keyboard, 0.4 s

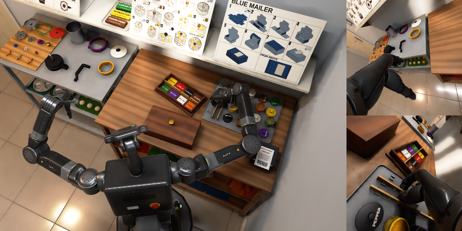R 219 1437 879, 0 100 0, -91 0 42, 9, tips 15 37 123, 24 60 125, 6 62 125, -10 40 66, -21 40 59. L -563 1243 761, 0 100 0, 11 0 -99, 96, tips 15 12 123, 21 -106 124, 4 -106 125, -13 -107 122, -28 -104 102. Base. Camera 1471, -2 87 49, 100 3 0

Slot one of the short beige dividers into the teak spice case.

R> f1 z5 thumb -1 -12 4 index 0 5 2 middle 0 4 2 ring 0 0 2 little 0 0 2
